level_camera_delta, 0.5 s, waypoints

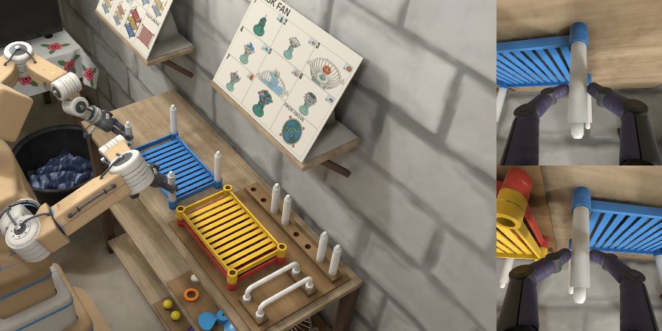R -193 1417 1429, 51 73 45, -65 0 76, 21, tips 0 -18 145, 0 20 146. L -369 1418 1677, 61 73 30, -48 4 88, 21, tips 0 18 146, 0 -20 147. Base. Camera 1528, 3 68 73, 100 -4 0

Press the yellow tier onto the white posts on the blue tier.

R490484489500500500518t500490501i500509500 L482479494500500500519t500511500i500491500 B500500500
